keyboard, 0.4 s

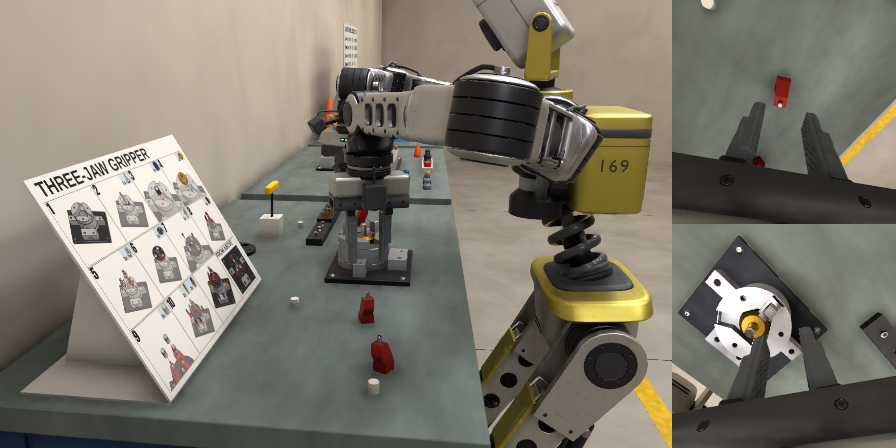R 22 261 1181, -7 100 -7, -77 0 64, 30. L 47 288 899, 0 100 0, 99 0 17, 36. Base. Camera 1257, 0 26 97, 100 0 0

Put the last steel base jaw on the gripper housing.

R> a76 f8 w4 k6 e2 j6 z2
